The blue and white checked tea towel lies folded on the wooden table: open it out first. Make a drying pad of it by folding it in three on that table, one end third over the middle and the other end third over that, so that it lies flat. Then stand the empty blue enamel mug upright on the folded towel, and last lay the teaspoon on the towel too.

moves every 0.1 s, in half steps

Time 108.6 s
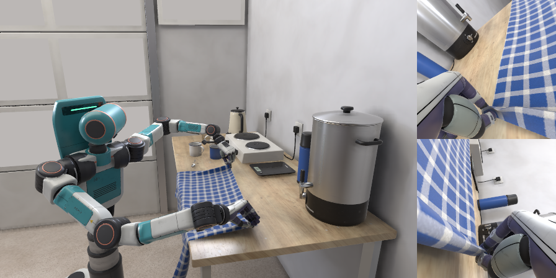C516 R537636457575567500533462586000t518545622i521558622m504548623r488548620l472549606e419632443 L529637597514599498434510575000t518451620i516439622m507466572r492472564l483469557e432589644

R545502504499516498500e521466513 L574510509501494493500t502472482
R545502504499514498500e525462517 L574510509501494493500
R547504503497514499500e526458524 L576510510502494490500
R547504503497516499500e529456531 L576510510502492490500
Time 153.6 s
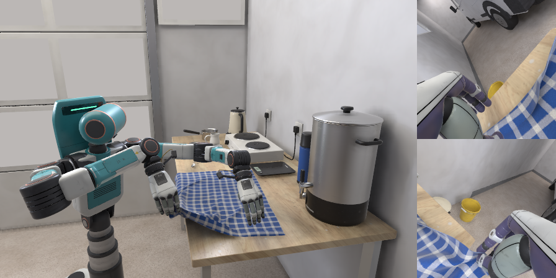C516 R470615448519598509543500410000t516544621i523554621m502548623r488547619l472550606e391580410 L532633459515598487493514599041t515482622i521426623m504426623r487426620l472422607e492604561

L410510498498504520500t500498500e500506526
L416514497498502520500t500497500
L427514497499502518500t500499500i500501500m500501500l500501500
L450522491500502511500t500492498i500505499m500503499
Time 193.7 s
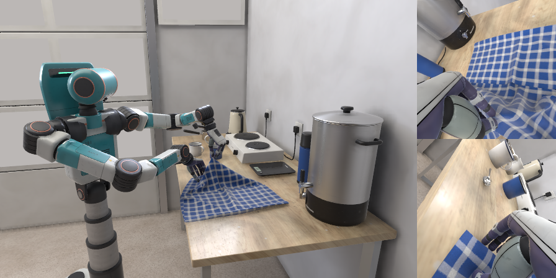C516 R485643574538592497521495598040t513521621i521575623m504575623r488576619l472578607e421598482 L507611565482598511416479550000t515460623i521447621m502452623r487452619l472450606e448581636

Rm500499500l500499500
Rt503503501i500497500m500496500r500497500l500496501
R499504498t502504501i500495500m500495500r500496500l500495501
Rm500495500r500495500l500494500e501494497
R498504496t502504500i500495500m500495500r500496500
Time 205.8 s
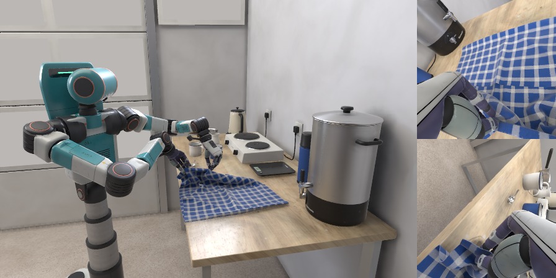C516 R468628558559579480497526596000t517542623i522552620m504548623r488548620l472550606e420596468 L502625561488599508419486557000t515460623i521447621m502452623r487452619l472450606e442590637

hold
R500500500
hold
L498500501500502500500
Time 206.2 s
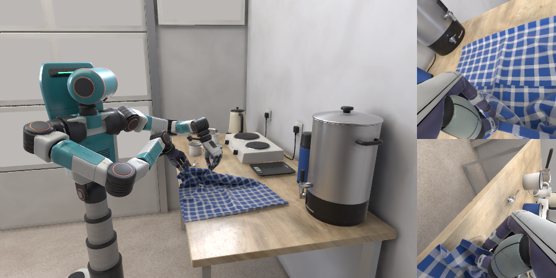C516 R468628558558579480498526596000t517542623i522552620m504548623r488548620l472550606e420596468 L502625561488599508419486557000t515460623i521447621m502452623r487452619l472450606e442590637

hold
L500498500500500500500t505467481i499515493m503508495r500498501l500498500
L500496500t502485492i499502499m501496499r499488502l498491502
L500494500t501509499i501487502m500483500r499481501l499480502
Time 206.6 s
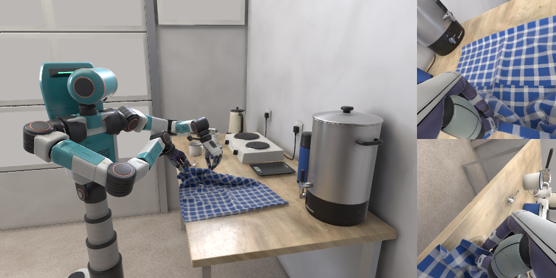C516 R468628558558579480498526596000t517542623i522552620m504548623r488548620l472550606e420596468 L502624561488599509419486558000t515460623i518445621m505450623r487448620l472447607e442590637

L500494500t500518499i501486502m499478500r500481500l500480501
R497492497502498504500 L501488506498506494500t499522500i502483502m500480500r501489499l501487500
R492480492505496511500e506482489 L504478520494514485500t500512500i501491500m500490499r501493499l502493499
R491472489505496517500e512462482 L505476531490520478500i501496500m500497499r501496499
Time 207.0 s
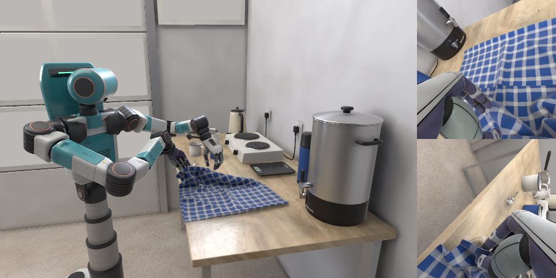C516 R467627557555581482495525597000t517542623i522552620m504548623r488548620l472550606e421594467 L503622563494600507422491562036t515478622i521428623m504427623r487430620l472427608e438593637

R491470489504496520500e512450477 L505480533491522475500
R491470489504498520500e511450480 L504490535490524476500m500501500l500499500
R490470487506498519500e508450479 L504502540489524479500
R490472487505496517500e506452478 L502514545487524480500
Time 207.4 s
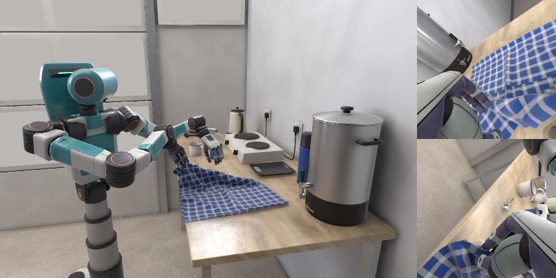C516 R465621555543589486489520597000t517542623i522552620m504548623r488548620l472550606e423583462 L505620570512599498434510575036t515478622i521427623m504427623r488427619l473425608e425604638

R491470489505496517500e506452484 L502520545487524480500
R491470489504496520500e503460488 L503526547489524479500
R490470487504496520500e502462488 L503528547489524479500
R492478491504498514500e502466488 L501522537491518484500
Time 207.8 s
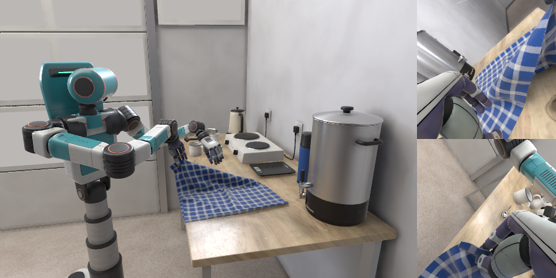C516 R462614552531595490484515597000t517542623i522552620m504547623r488548620l472550606e424574459 L506625580527595485452527583036t515478622i521427623m504428623r488427619l473425608e412612635

L501510517494508492500
R499498498501500502500i498482492
hold
hold
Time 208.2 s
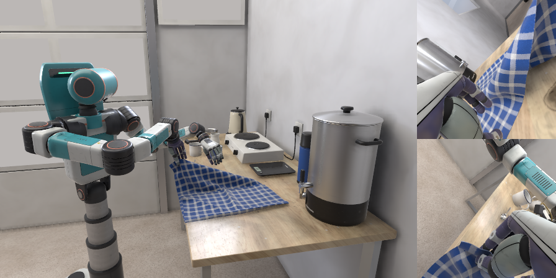C516 R462613551528596491483514598000t516543623i521552620m504547623r488548620l472550606e424572458 L506626582530594481456531584036t515478622i521427623m504428623r488427619l473425608e411614634

R498500501
hold
L515510495502496499500
L546528486502486499500
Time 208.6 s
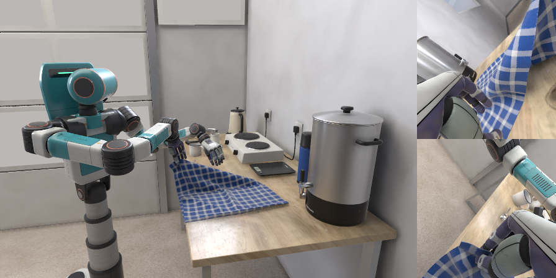C516 R462613551528595491483514598000t516543623i521552620m504547623r488548620l472550606e424572458 L509628581530594483454530583036t515478622i521427623m504428623r488427619l473425608e411614634

L566540482501480497500
L566542482502478495500
L556538484502482495500
L545534487501488497500
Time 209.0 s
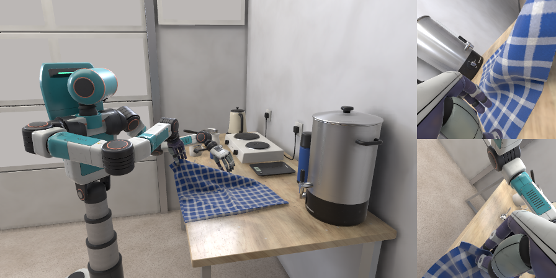C516 R462613551528595491483514598000t516543623i521552620m504547623r488548620l472550606e424572458 L523637578534593488443530577036t515478622i521427623m504428623r488427619l473425608e419616630

L531532491
L517530495
L507522497
hold
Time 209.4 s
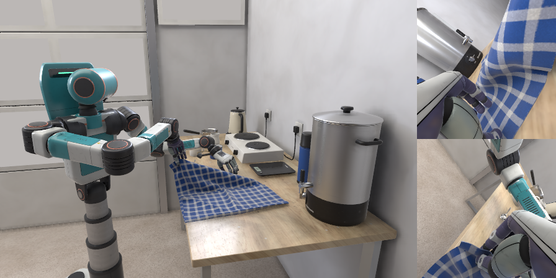C516 R462613551528595491483514598000t516543623i521552620m504547623r488548620l472550606e424572458 L526642577535593489442531576035t515477621i521427623m504428623r488427619l473425608e422618628

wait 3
Lt500500501
hold
R504502505e502492506 L509502507500502500500
R512506512500498500500e506482515 L525502522501508497500
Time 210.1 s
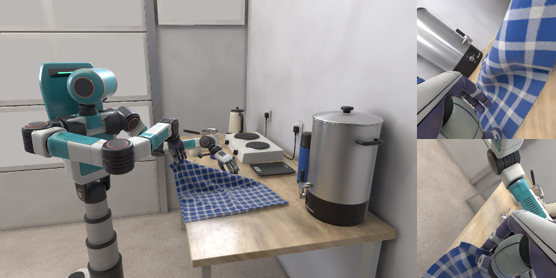C516 R462614552528595491483514598000t516543623i521552620m504547623r488548620l472550606e424571459 L528642578535593489443530577034t515476622i521427623m504428623r488427619l473425608e423618628

R519510518e509480520 L539502533501512497500
R521512519500496500500e510490522 L540502537501514497500t500503500
R521510517e509504525 L539502535501514497500
R521510517500498500500 L540502533501514497500t499505501
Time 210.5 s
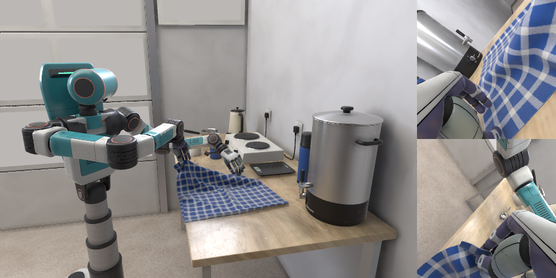C516 R467616556528596492481514597000t516543623i521552620m504547623r488548620l472550606e426569463 L536642586535593486452531582033t516475621i521427623m504428623r488427619l473425608e431614628

R520510520500498500500 L539500529501514497500
R519512518500496500500 L538502527501512497500t499505501
R519510518 L539502524502512499500
R521510517500498500500 L541502524502512499500t498505501
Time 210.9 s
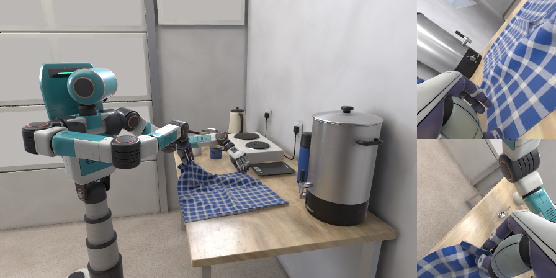C516 R471619560528596492479514597000t516543623i521552620m504547623r488548620l472550606e428571469 L545642591535592483461530587034t516477622i521427623m504428623r488427619l473425608e440610626

R521510519500496500500 L540502522501512497500
R521512517 L540502522501512497500
R515508513502498499500 L531502517500510500500
L514502507500504500500
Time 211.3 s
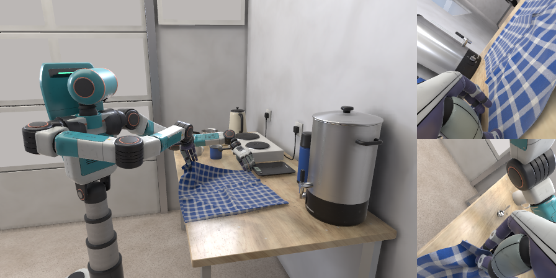C516 R475621564528596493477514596000t516543623i521552620m504547623r488548620l472550606e428573475 L552642595534592481468531590035t515477622i521427623m504428623r488427619l473425608e451605621

R501500502 L496492502t499504501
L486474502
L473458503t500501500
L455456502t501498499
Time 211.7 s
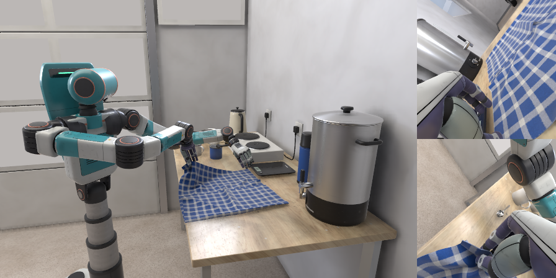C516 R475621564528596494477513596000t516543623i521552620m504547623r488548620l472550606e428573475 L548636596534592481468530590038t514480623i521427623m504428623r488427619l473425608e448605624

L437462501t501497499e441504541
L423472499498502501500e431512537
L415482495493502503500
L411494491488504507500
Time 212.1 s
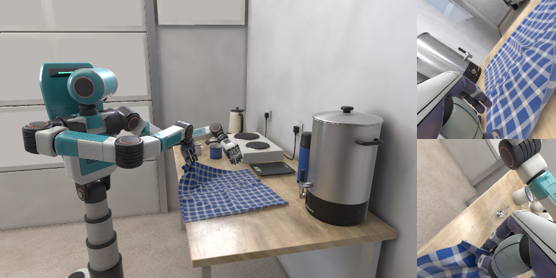C516 R475621564529596494477513596000t516543623i521552620m504547623r488548620l472550606e428573475 L531631595533592478468533589036t515478622i521427623m504428623r488427619l473425608e434608631

L409504487487506510500
L410508484487506510500
L411512480485506511500
L411514480485506511500
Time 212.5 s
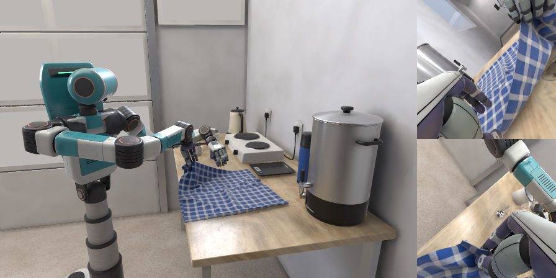C516 R475621564529596494477513596000t516543623i521552620m504547623r488548620l472550606e428573475 L511633591526591468469539587036t515478622i521427623m504428623r488427619l473425608e418615632

L430510485489506509500
L466504493
hold
hold
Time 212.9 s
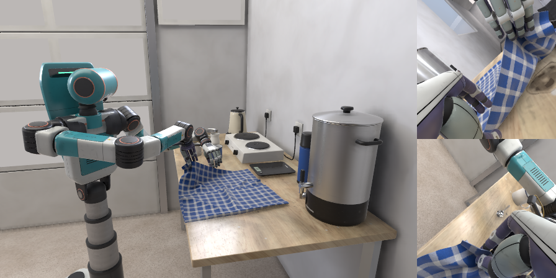C516 R475621564529596494477513596000t516543623i521552620m504547623r488548620l472550606e428573475 L504634589523591464470542586036t515478622i521427623m504428623r488427619l473425608e411618631

hold
hold
L510510489500498500500
L523520477500494500500
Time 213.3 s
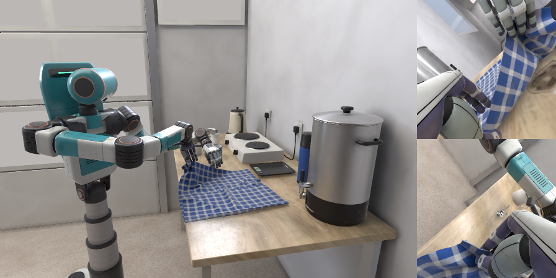C516 R475621564529596493477514596000t516543623i521552620m504547623r488548620l472550606e428573475 L506635588523590464469542585036t515478622i521427623m504428623r488427619l473425608e412618630

L528522475500494500500e517504493
L527520477499494498500
L528516484
L528514488501496497500
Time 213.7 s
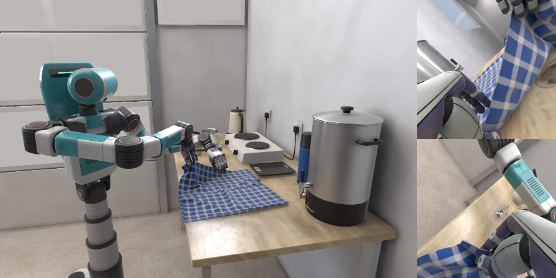C516 R475621564529596493477514596000t516543623i521552620m504547623r488548620l472550606e428573475 L513640583525590465466542584036t515478622i521427623m504428623r488427619l473425608e416620628

L534508498503496497500
L539504509503500497500
L544498516502502495500
L545500518505500496500
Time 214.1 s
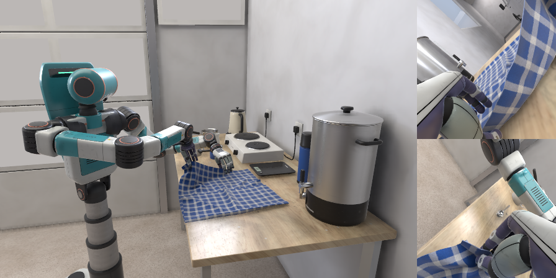C516 R475621564529596494477514596000t516543623i521552620m504547623r488548620l472550606e428573475 L522641585527590467467541585036t515478622i521427623m504428623r488427619l473425608e423618627

L544500516505500496500
L542498517503502497500
R498498501498500501500 L542498517503502497500
L541498515505502496500
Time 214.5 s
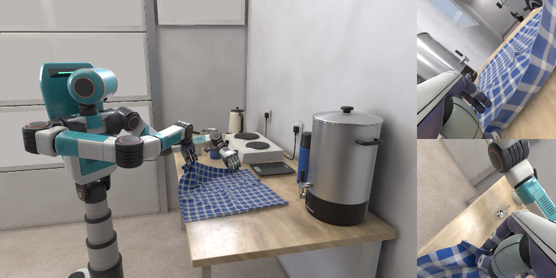C516 R475621564528596493477514596000t516543623i521552620m504547623r488548620l472550606e428573475 L531641589529590469469540586036t515478622i521427623m504428623r488427619l473425608e432615626

L539500516505502496500
L539500516505502496500
L539500514505502496500
R500500500 L538498512505502496500
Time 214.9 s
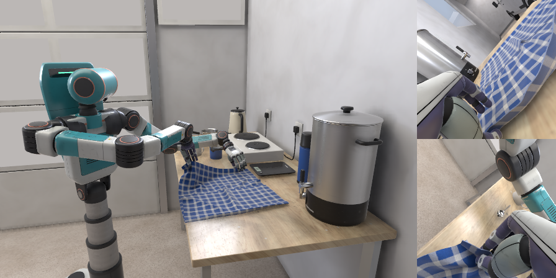C516 R475621564528596493477514596000t516543623i521552620m504547623r488548620l472550606e428573476 L540641593531591471472538588036t515478622i521427623m504428623r488427619l473425608e441612624

L535498511
L531498511501500497500
L528498510502500495500
L526498509
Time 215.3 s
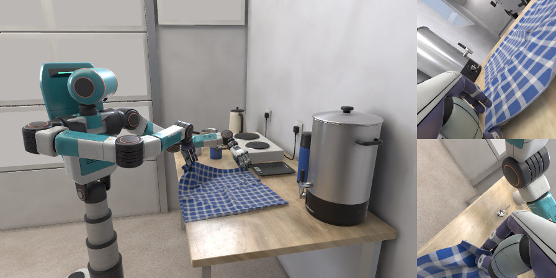C516 R475621564528596493477514596000t516543623i521552620m504547623r488548620l472550606e428573476 L547641595533590472473537589036t515478622i521427623m504428623r488427619l473425608e448608621

L515500504
hold
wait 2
L500498500
hold
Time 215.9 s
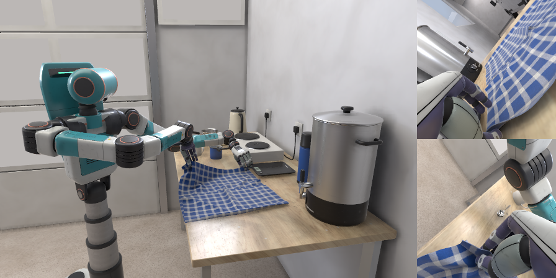C516 R475621564528596493477514596000t516543623i521552620m504547623r488548620l472550606e428573476 L549641596533590472473537589036t515478622i521427623m504428623r488427619l473425608e450607620

hold
Lt500498500i500501500m500501500r500502500l500501500
L499500498t500495500i500504500m500504500r500505500l500504500
L499502498i500504500m500504500l500505500
L499502498t500495500i500504500m500504500r500505500l500506500
L500502500t500496500i500504500m500504500r500505500l500506500
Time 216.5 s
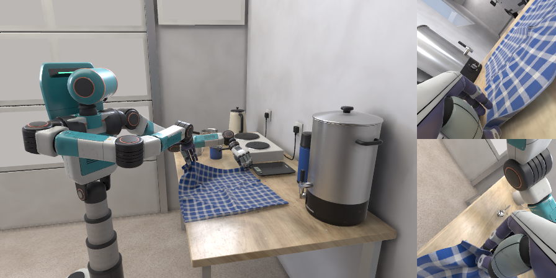C516 R475621564528596493477514596000t516543623i521552620m504547623r488548620l472550606e428573476 L549641595533590473473537589027t515473622i521431623m504432623r488432619l472431608e451607620

L499502498t500496500i500505500m500504500r500505500l500505500
Lt500496500i500505500m500504500r500505500l500505500
L499500498t500496500i500505499m500504500r500505500l500505500
L501502497t500496500i500505499m500504500r500505500l500504500
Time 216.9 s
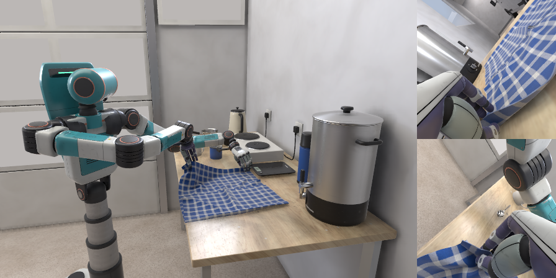C516 R475621564528596493477514596000t516543623i521552620m504547623r488548620l472550606e428573476 L549642595533590473473537589016t515468622i521437623m504437623r488439620l472437608e451608620

Lt500495500m500504500r500505500l500504500
Lt500496500i500501500m500504500r500505500l500505500
L500502500t500496500m500504500r500505500l500505500
Lt500495500m500504500r500505500l500505499
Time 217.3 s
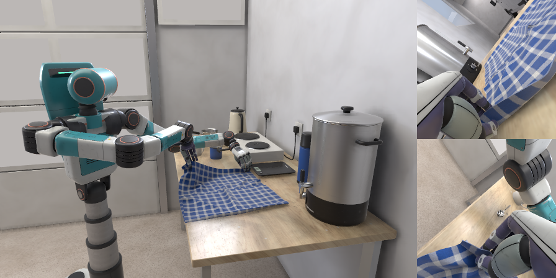C516 R475621564528596493477514596000t516543623i521552620m504547623r488548620l472550606e428573476 L549642595533590472473537589008t515463622i521440622m504442623r488445620l472443608e451608619

Lt500495500i500501500m500504500r500505500l500505499
L497498499t500495500m500505500r500505500l500504499
Lt500495500i500503499m500505500r500504500l500504499
Lt500495500i500504499m500505500
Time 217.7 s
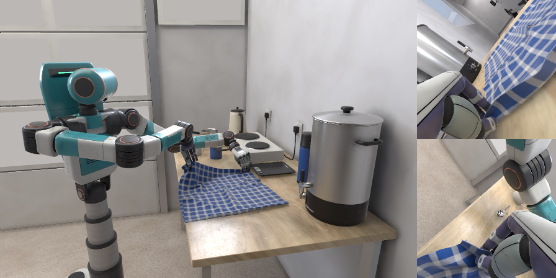C516 R475621564528596493477514596000t516543623i521552620m504547623r488548620l472550606e428573476 L549642595533590473473537589000t515458622i521441622m504447623r488451620l472449606e451608619

Lt500495500m500506500
Lt500494499i500498500
Lt500497499i500499501
Li500499500
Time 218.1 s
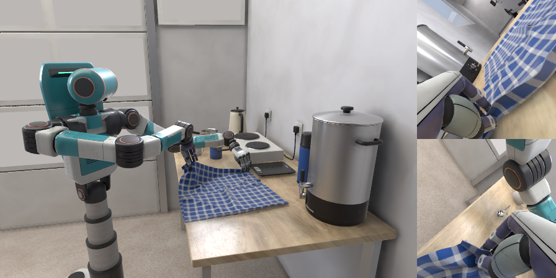C516 R475621564528596493477514596000t516543623i521552620m504547623r488548620l472550606e428573476 L549642595533590473473537589000t515458624i521441622m503449625r488452620l472450606e451608619

hold
Li500501499
Li500504499
R495506504502498499500 L499496503i501500500
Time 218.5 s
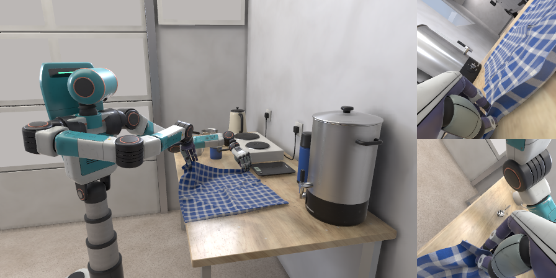C516 R475621564528596493477514596000t516543623i521552620m504547623r488548620l472550606e428573476 L549642595533590472473537589000t516458624i521442622m503449625r488452620l472450606e451608619

R482522514507498497500 L500490511504500498500i500498500
R471536524511498495500 L501486517506500498500i500499500
R466540528510498493500 L501482517506502499500i500499500
R467540530510498493500e490544498 L501482517508502499500i500499501
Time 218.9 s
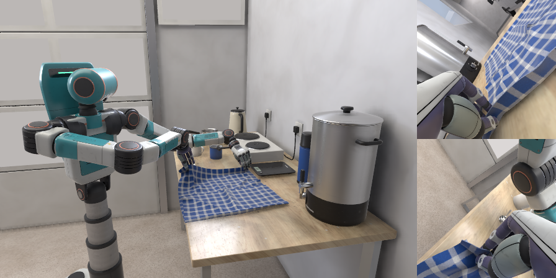C516 R470628569532595499476509597000t516542623i521552620m504547623r488548620l472550606e427578474 L549640598534591475474534590000t516458623i521440622m503450624r488452620l472450606e451606621

R471536528511498495500e487552501 L500484520508500499500
R474530526509498496500e487550506 L498488520506500499500
R483522527507498497500e489544514 L499492522504500498500i500502500
R489516529506498498500e491536519 L498496525504500498500i500505499
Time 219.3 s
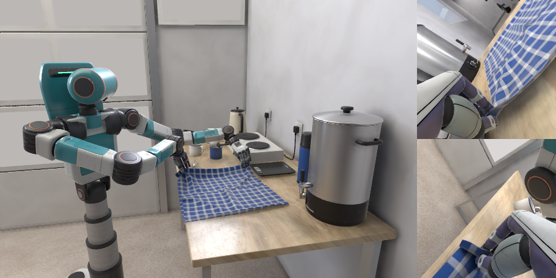C516 R465634575534594506474503597000t516542623i521552620m504547623r488548620l472550606e424589475 L549637602535592480475530592000t516457623i521440622m503450624r488452620l472450606e451603623

R491510530504498498500e494526520 L498498525504498498500
R492508527503498497500 L498498525504498498500i500505499
R494506527503498497500e495516519 L497498528504500498500i500505499
R496506521504498498500e491526519 L497498523504500498500
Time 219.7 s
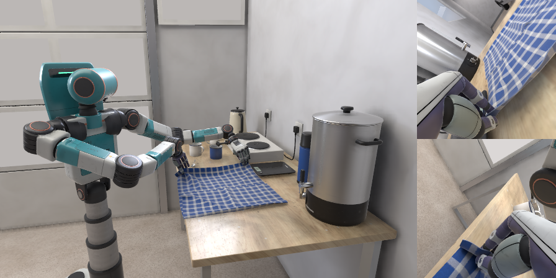C516 R463637581536593509473501596000t516542623i521552620m504547623r488548620l472550606e423594480 L549637608536592482474528593000t516458623i521443622m503450624r488452620l472450606e450602624

R497502512e492522512 L498500512i500505499
R499500503 Li500505499
Li500505498
Li499505498
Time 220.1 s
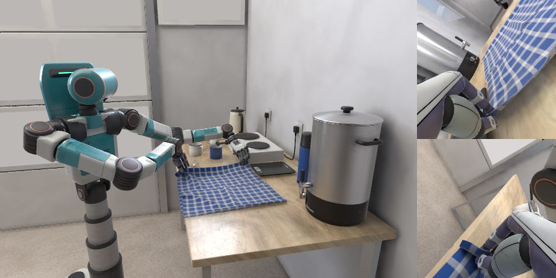C516 R463637583536593510473500596000t516542623i521552620m504547623r488548620l472550606e422596481 L549637610536592483474527593000t516459624i522445621m503450624r488452620l472450606e450601625

hold
Li499495501
hold
hold
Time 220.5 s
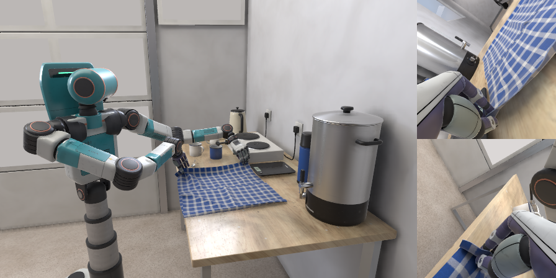C516 R463637583536593510473500596000t516542623i521552620m504547623r488548620l472550606e422596481 L549637610536592483474527593000t516458624i521442622m503450624r488452620l472450606e450601625

hold
Lt499496498i500497501r500499500l500499500
Lt501483492i500502499m501507496r500497500l500497501
Lt503472484i500510497m502510494
Lt504467479i499515495m502513493
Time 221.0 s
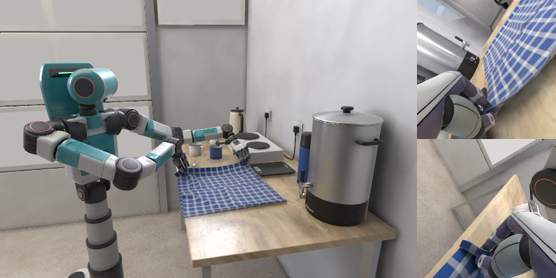C516 R463637583536593510473500596000t516542623i521552620m504547623r488548620l472550606e422596481 L549637610536592483474527593000t518452621i521440622m506450624r488450620l472447607e450601625

Lt503470481
hold
Lt502473482
hold
Lm501507496
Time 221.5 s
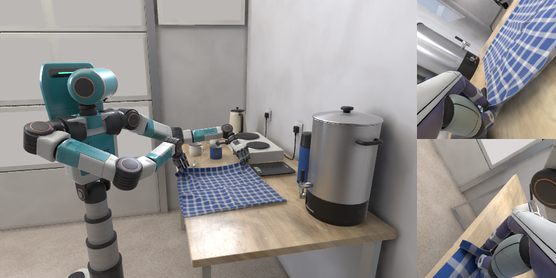C516 R463637583536593510473500596000t516542623i521552620m504547623r488548620l472550606e422596481 L549637610536592483474527593000t518449620i520438622m505456622r488449620l472447607e450601625

hold
hold
hold
hold
R501474493503500503500 L500470491506500498500
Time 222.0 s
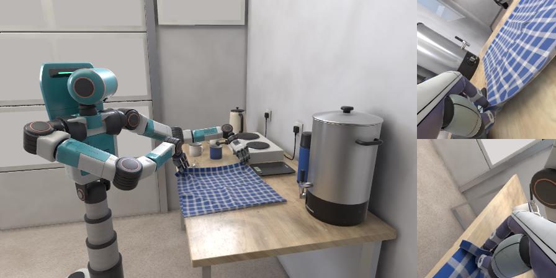C516 R463637582536593510473500596000t516542623i521552620m504547623r488548620l472550606e422596481 L549637609536592484474527593000t518449620i520438622m504457621r488449620l472447607e450601625

R504450483506500508500 L503442481510500498500e495476519
R505444476507500510500e507474477 L505432472513500499500e502466519
R507448471507502510500e512458467 L505438467513502501500
R511450465507500510500e512446458 L508442459511502500500
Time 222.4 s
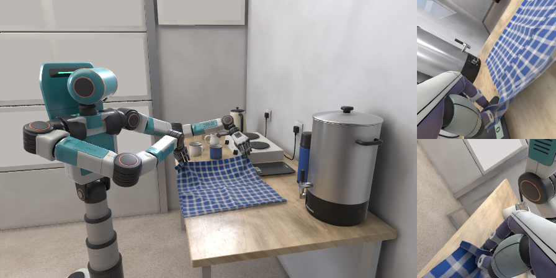C516 R464625577529595515474493596000t516542623i521552620m504547623r488548620l472550606e424590476 L550623603537593492475518595000t518448619i520437623m504457621r488449620l472447607e450595628

R510452458507500510500e509446455 L511444450511500500500
R511454450508500509500e503454451 L512448442513500499500
R512460442508500509500e497460449 L513452435511502500500
R515466435507500510500e495462448 L516458427511502500500
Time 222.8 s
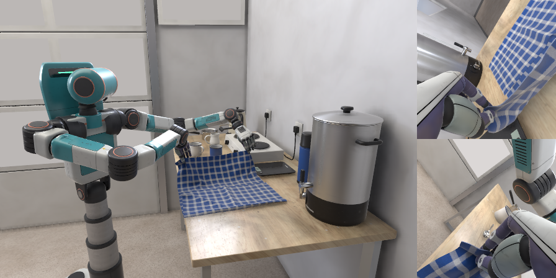C516 R467615566522595520474486596000t516542623i521552620m504547623r488548620l472550606e425580465 L553612590537593501476509597000t518448619i520437623m504457621r488449620l472447607e455588628

R517470429507500510500e490466448 L516462421511502500500
R518476427507500510500e485484450 L516472417510500498500
R518482422507500510500e485488454 L517476410510500498500
R518490420508500509500e483494455 L520484406511502500500t502476484
